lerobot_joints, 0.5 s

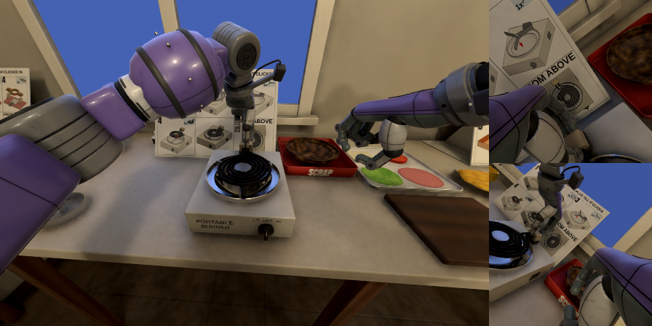R joints 144 70 -76 129 81 -71 43, 492 -177 141, 19 8 -98, 91 36 21, 8, tips 17 30 106, 18 64 108, 6 44 74, -10 40 66. L joints 133 16 -71 71 69 -96 50, 634 23 97, -21 -1 -98, -98 3 21, 19, tips 14 -29 124, 23 -63 125, 6 -63 124, -10 -43 56. Torso joints 254. Base. Head 3 33. Camera 220 5 296, 84 5 -54, 6 -100 0
{"right_j1.pos": 143.7, "right_j2.pos": 69.6, "right_j3.pos": -76.4, "right_j4.pos": 129.1, "right_j5.pos": 81.5, "right_j6.pos": -71.3, "right_j7.pos": 42.8, "right_grip.pos": 9, "right_thumb_x.pos": 17.4, "right_thumb_y.pos": 30.1, "right_thumb_z.pos": 105.9, "right_index_x.pos": 17.6, "right_index_y.pos": 63.5, "right_index_z.pos": 108.1, "right_middle_x.pos": 6.3, "right_middle_y.pos": 43.6, "right_middle_z.pos": 74.2, "right_ring_x.pos": -10.1, "right_ring_y.pos": 39.8, "right_ring_z.pos": 65.5, "left_j1.pos": 133.0, "left_j2.pos": 15.6, "left_j3.pos": -71.1, "left_j4.pos": 71.3, "left_j5.pos": 69.4, "left_j6.pos": -95.6, "left_j7.pos": 50.5, "left_grip.pos": 20, "left_thumb_x.pos": 14.4, "left_thumb_y.pos": -28.9, "left_thumb_z.pos": 124.3, "left_index_x.pos": 23.1, "left_index_y.pos": -63.3, "left_index_z.pos": 124.7, "left_middle_x.pos": 6.2, "left_middle_y.pos": -63.4, "left_middle_z.pos": 124.4, "left_ring_x.pos": -10.0, "left_ring_y.pos": -42.9, "left_ring_z.pos": 55.6, "t1.pos": 254.2, "forward.pos": 0.0, "left.pos": 0.0, "turn_left.pos": 0.0, "pan.pos": 3.4, "tilt.pos": 32.8}

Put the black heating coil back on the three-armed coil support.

{"right_j1.pos": 143.6, "right_j2.pos": 69.6, "right_j3.pos": -76.4, "right_j4.pos": 129.1, "right_j5.pos": 81.4, "right_j6.pos": -71.3, "right_j7.pos": 42.8, "right_grip.pos": 9, "right_thumb_x.pos": 17.4, "right_thumb_y.pos": 29.4, "right_thumb_z.pos": 106.0, "right_index_x.pos": 17.2, "right_index_y.pos": 63.2, "right_index_z.pos": 107.9, "right_middle_x.pos": 6.2, "right_middle_y.pos": 43.7, "right_middle_z.pos": 74.4, "right_ring_x.pos": -10.1, "right_ring_y.pos": 39.9, "right_ring_z.pos": 65.3, "left_j1.pos": 132.8, "left_j2.pos": 15.6, "left_j3.pos": -71.1, "left_j4.pos": 71.3, "left_j5.pos": 69.3, "left_j6.pos": -95.5, "left_j7.pos": 50.5, "left_grip.pos": 25, "left_thumb_x.pos": 14.6, "left_thumb_y.pos": -25.7, "left_thumb_z.pos": 124.4, "left_index_x.pos": 23.3, "left_index_y.pos": -66.0, "left_index_z.pos": 124.7, "left_middle_x.pos": 6.3, "left_middle_y.pos": -66.1, "left_middle_z.pos": 124.3, "left_ring_x.pos": -10.0, "left_ring_y.pos": -42.5, "left_ring_z.pos": 56.0, "t1.pos": 254.3, "forward.pos": 0.1, "left.pos": 0.0, "turn_left.pos": 0.0, "pan.pos": 3.3, "tilt.pos": 32.8}
